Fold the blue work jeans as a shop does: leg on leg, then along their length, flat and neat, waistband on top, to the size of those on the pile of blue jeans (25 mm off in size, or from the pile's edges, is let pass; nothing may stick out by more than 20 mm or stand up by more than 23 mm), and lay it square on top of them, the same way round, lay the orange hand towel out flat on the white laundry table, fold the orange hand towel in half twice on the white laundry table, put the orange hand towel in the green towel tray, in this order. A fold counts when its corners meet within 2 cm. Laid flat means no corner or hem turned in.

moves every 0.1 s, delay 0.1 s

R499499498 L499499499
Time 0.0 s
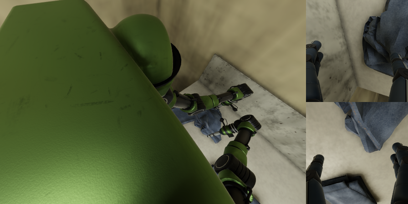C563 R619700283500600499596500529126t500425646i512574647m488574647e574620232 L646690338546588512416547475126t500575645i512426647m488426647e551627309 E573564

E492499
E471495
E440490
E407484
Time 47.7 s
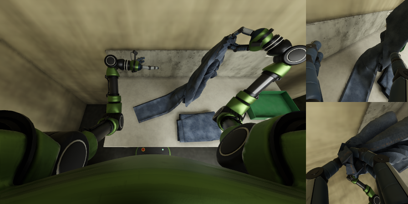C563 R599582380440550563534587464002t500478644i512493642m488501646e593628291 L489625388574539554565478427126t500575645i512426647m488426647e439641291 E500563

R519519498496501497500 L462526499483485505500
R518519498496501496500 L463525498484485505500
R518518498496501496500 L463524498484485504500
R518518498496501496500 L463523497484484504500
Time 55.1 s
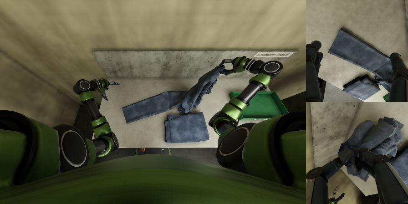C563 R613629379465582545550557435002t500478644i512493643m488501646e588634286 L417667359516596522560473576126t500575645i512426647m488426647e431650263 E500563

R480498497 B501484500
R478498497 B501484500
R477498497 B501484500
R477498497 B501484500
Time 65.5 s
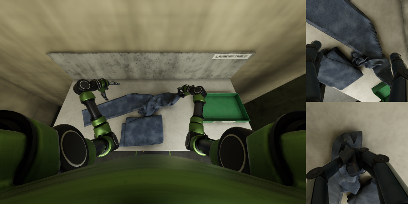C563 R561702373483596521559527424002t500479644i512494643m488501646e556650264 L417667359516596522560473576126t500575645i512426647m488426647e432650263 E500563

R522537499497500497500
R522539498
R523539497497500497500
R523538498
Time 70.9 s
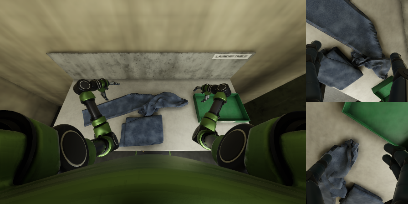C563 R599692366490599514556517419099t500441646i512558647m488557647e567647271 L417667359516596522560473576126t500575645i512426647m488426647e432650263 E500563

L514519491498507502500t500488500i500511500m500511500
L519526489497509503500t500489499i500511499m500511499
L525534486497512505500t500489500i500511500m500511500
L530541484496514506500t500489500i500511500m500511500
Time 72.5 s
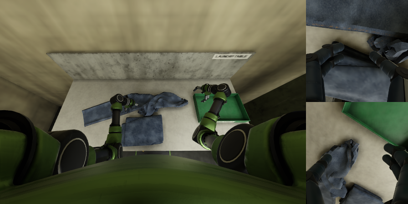C563 R599692366490599514556517419099t500441646i512558647m488557647e567647271 L449717342500600501594499534049t500534645i512467646m488467646e440652251 E500563

L505536498
L503527498
L501516498501500500500
hold
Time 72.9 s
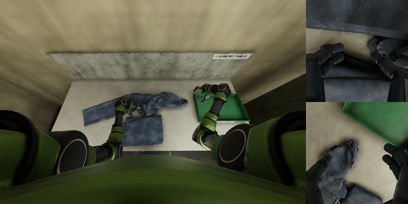C563 R599692366490599514556517419099t500441646i512558647m488557647e567647271 L452731341500600500594500533051t500535645i512467646m488467646e440652253 E500563

L500502499
hold
hold
hold
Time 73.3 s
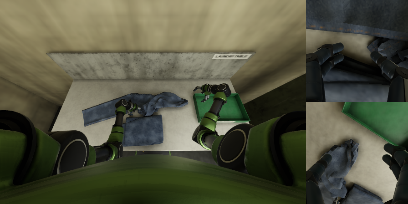C563 R599692366490599514556517419099t500441646i512558647m488557647e567647271 L452733341500600501594499533051t500535645i512467646m488467646e440652253 E500563

hold
hold
L500500500
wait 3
L500500499
L502501499
L503502499
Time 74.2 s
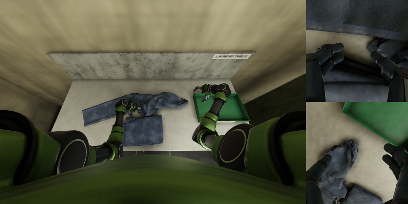C563 R599692366490599514556517419099t500441646i512558647m488557647e567647271 L452733341500600501594499533051t500535645i512467646m488467646e440652253 E500563

L505503500
L505504500
L506504499
L506505499
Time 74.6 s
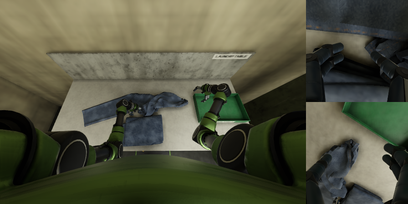C563 R599692366490599514556517419099t500441646i512558647m488557647e567647271 L453734342500600501594500533051t500535645i512467646m488467646e440652254 E500563

L505505499
L504506499
L503506499
L502507500
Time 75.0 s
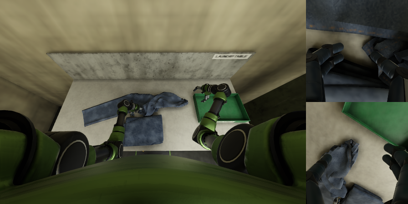C563 R599692366490599514556517419099t500441646i512558647m488557647e567647271 L455736342500600501594500533051t500535645i512467646m488467646e440652254 E500563

L501507500
L500507500
L500507499
L500507499
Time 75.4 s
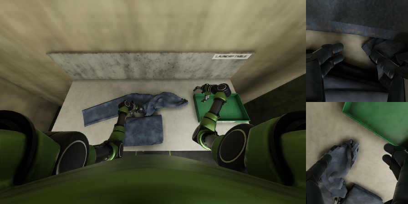C563 R599692366490599514556517419099t500441646i512558647m488557647e567647271 L456738342500600501594500533051t500535645i512467646m488467646e440652255 E500563

L500506499
L499499499
hold
L499499499t500501501
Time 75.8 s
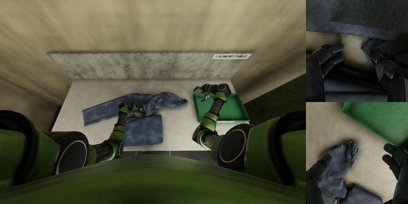C562 R599692366490599514556517419099t500441646i512558647m488557647e567647271 L456739342501600502594499533050t500534645i512467646m488467646e440651256 E500563

hold
Lt500501500
Lt500501500
hold
hold
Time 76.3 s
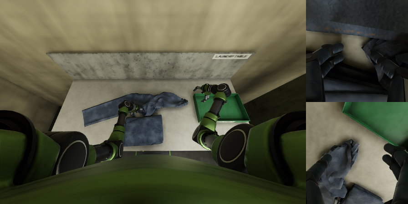C562 R599692366490599514556517419099t500441646i512558647m488557647e567647271 L456739342500600501594499533051t500535645i512467646m488467646e440651256 E500563

L500501499t500497500i500503500m500503500
Li500502500m500502500
Lt500489498i500508499m500508499
Lt500499500i500500501m500500501
Lt500491498i500507499m500507499
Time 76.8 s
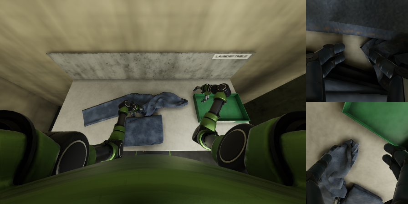C563 R599692366490599514556517419099t500441646i512558647m488557647e567647271 L456739342500600501594499533041t500529645i512471646m488471646e440651256 E500563

Lt500501501i500500501m500500501
L499501499t500499501i500503500m500503500
hold
Lt500492499i500507499m500507499
Lt500499500i500501500m500501500
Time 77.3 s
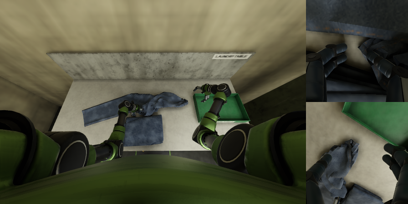C562 R599692366490599514556517419099t500441646i512558647m488557647e567647271 L456739342500600501594499533037t500527645i512474646m488474646e440651256 E500563

Lt500491498i500507499m500507499
Lt500501501i500500501m500500501
L499501499t500496499i500503499m500503499
Lt500501502i500501501m500501501
Lt500499500i500502499m500502499
Lt500490497i500509498m500509498
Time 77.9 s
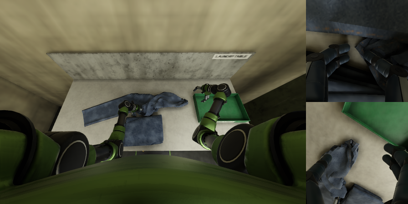C562 R599692366490599514556517419099t500441646i512558647m488557647e567647271 L456739342500600501594499533026t500522645i512479646m488479646e440651256 E500563

Lt500500501i500501500m500501500
Lt500493498i500506499m500506499
Lt500503502i500498501m500498501
Lt500501501i500500501m500500501
L500501499t500498500i500502500m500502500
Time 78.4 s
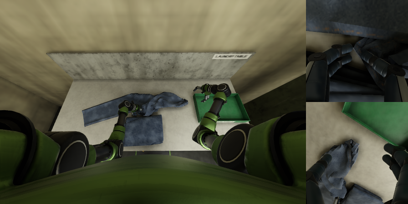C562 R599692366490599514556517419099t500441646i512558647m488557647e567647271 L456739342500600501594499533017t500517644i512483646m488483646e440651256 E500563

Lt500496499i500505499m500504499
Lt500500502i500502501m500502501
Lt500499502i500502501m500502501
Lt500500501i500501500m500501500
L499502498t500490496i500510496m500510496
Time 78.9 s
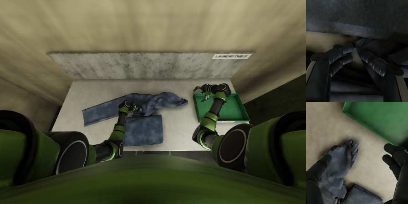C562 R599692366490599514556517419099t500441646i512558647m488557647e567647271 L456739342500600501594499533012t500514644i512485647m488485646e440651256 E500563

Lt500482491i500516493m500516493
Lt500479490i500517493m500517493
L499500499i500513495m500512495
Li500512495m500510496
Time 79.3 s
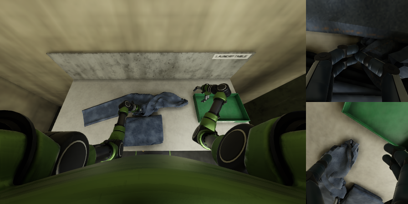C563 R599692366490599514556517419099t500441646i512558647m488557647e567647271 L456740342500600501594499533000t500504640i512495643m488495642e440651256 E500563

L499501499t500488494m500510496
Li500512495
Lm500510496
Lm500511495
Lt500487493i500512494
hold
hold
L500502499
hold
L500501499
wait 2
